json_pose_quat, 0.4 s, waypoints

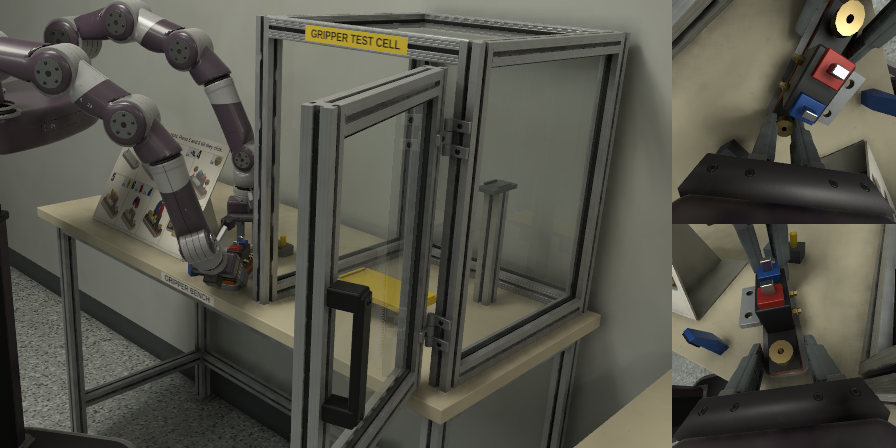R 500 2 21, 7 78 -62, 100 -9 0, 58. L 510 119 51, 0 1 -100, -98 -20 0, 22. Base. Camera 965 -1600 711, -13 94 -32, 99 16 4
{"right": {"position": [0.500, 0.002, 0.021], "rotation": [0.295, -0.664, -0.607, -0.322], "gripper": 0.058}, "left": {"position": [0.510, 0.119, 0.051], "rotation": [0.003, -0.775, 0.632, 0.004], "gripper": 0.022}, "base": [0.000, 0.000, 0.000]}

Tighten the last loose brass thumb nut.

{"right": {"position": [0.499, 0.002, 0.021], "rotation": [0.295, -0.664, -0.607, -0.321], "gripper": 0.040}, "left": {"position": [0.509, 0.118, 0.051], "rotation": [0.001, -0.402, 0.916, 0.003], "gripper": 0.000}}
